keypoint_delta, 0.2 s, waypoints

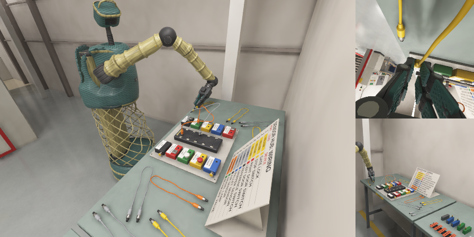R 122 571 1123, -57 52 -64, 74 0 -67, 14. Base. Camera 1510, -3 52 85, 100 5 0

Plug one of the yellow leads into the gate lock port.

R497435478516526512494526528 B500500500
